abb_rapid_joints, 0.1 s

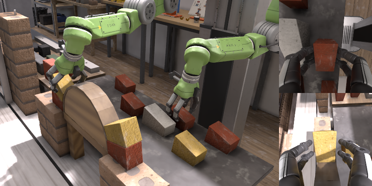R joints -15 23 47 21 106 123 -30, 607 -190 155, 0 -53 -85, -100 0 -1, 69, tips 18 -43 146, 18 43 146, -18 43 146, -18 -42 146. L joints -17 -62 69 84 43 -106 51, 286 92 50, 0 -17 -98, -100 0 0, 49, tips 19 32 146, 18 -33 146, -18 -33 146, -18 32 146. Torso joints 688. Base. Camera 958 644 550, -58 -69 -44, -77 64 3
T_ROB_R: MoveAbsJ [-15.0,23.1,47.3,21.3,106.0,122.9,-30.3], vmax, fine, tool0;
T_ROB_R: g_MoveTo 69.3;
T_ROB_R: Set_thumb [18.2,-42.6,146.0];
T_ROB_R: Set_index [18.4,42.8,146.1];
T_ROB_R: Set_middle [-18.4,43.1,146.4];
T_ROB_R: Set_ring [-18.4,-42.3,146.3];
T_ROB_L: MoveAbsJ [-17.1,-61.7,68.5,83.5,43.0,-105.8,50.6], vmax, fine, tool0;
T_ROB_L: g_MoveTo 49.1;
T_ROB_L: Set_thumb [18.6,32.1,145.6];
T_ROB_L: Set_index [18.4,-33.0,145.7];
T_ROB_L: Set_middle [-18.4,-33.1,145.9];
T_ROB_L: Set_ring [-18.4,32.0,145.7];
Set_torso [687.8];
Set_base [0.0,0.0,0.0];

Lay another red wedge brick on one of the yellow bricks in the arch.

T_ROB_R: MoveAbsJ [-13.9,21.8,49.1,21.8,106.1,123.2,-31.8], vmax, fine, tool0;
T_ROB_R: g_MoveTo 70.1;
T_ROB_R: Set_thumb [18.2,-43.6,146.1];
T_ROB_R: Set_index [18.4,43.8,146.1];
T_ROB_R: Set_middle [-18.4,44.1,146.3];
T_ROB_R: Set_ring [-18.4,-43.1,146.3];
T_ROB_L: MoveAbsJ [-19.4,-61.7,69.4,83.2,41.8,-106.7,53.4], vmax, fine, tool0;
T_ROB_L: g_MoveTo 34.1;
T_ROB_L: Set_thumb [18.5,1.5,133.8];
T_ROB_L: Set_index [18.4,12.5,124.8];
T_ROB_L: Set_middle [-18.4,12.3,125.0];
T_ROB_L: Set_ring [-18.4,-12.8,124.9];
Set_base [0.1,0.0,0.0];
